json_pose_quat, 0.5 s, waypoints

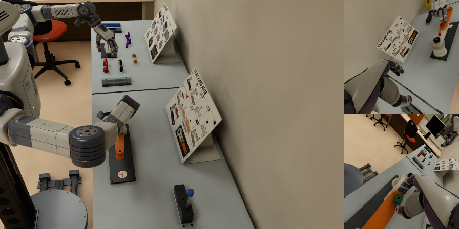R 445 -39 181, 0 0 -100, -25 97 0, 36, tips 15 21 124, 24 72 125, 6 72 125, -10 40 66, -22 39 60. L 421 410 306, 0 0 -100, -82 58 0, 65, tips 15 -7 125, 24 -87 126, 7 -87 126, -10 -41 66, -22 -39 60. Base. Camera 430 -1038 1119, 18 73 -65, 98 -20 6
{"right": {"position": [0.445, -0.039, 0.181], "rotation": [0.001, -0.124, 0.992, -0.002], "gripper": 0.036, "thumb": [0.015, 0.021, 0.124], "index": [0.024, 0.072, 0.125], "middle": [0.006, 0.072, 0.125], "ring": [-0.010, 0.040, 0.066], "little": [-0.022, 0.039, 0.060]}, "left": {"position": [0.421, 0.410, 0.306], "rotation": [0.000, 0.461, -0.887, 0.000], "gripper": 0.065, "thumb": [0.015, -0.007, 0.125], "index": [0.024, -0.087, 0.126], "middle": [0.007, -0.087, 0.126], "ring": [-0.010, -0.041, 0.066], "little": [-0.022, -0.039, 0.060]}, "base": [0.000, 0.000, 0.000]}

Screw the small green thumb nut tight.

{"right": {"position": [0.445, -0.037, 0.181], "rotation": [0.000, -0.625, 0.781, -0.001], "middle": [0.006, 0.073, 0.125], "little": [-0.021, 0.039, 0.059]}, "left": {"position": [0.421, 0.410, 0.305], "middle": [0.007, -0.087, 0.125], "ring": [-0.010, -0.041, 0.065], "little": [-0.021, -0.039, 0.059]}}
